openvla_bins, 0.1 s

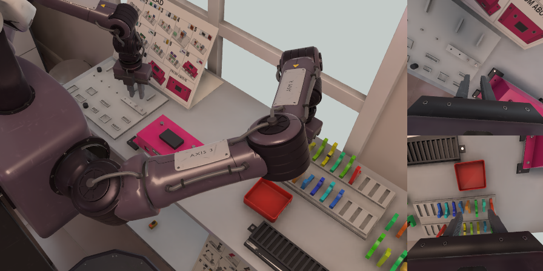R 237 27 1080, 0 64 77, -73 -52 43, 55. L -219 -137 1312, 0 63 77, 97 20 -17, 23. Base. Camera 1038, 0 -63 -77

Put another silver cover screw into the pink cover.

128 128 128 128 128 128 127 124 130 141 128 120 119 54 128 128 128
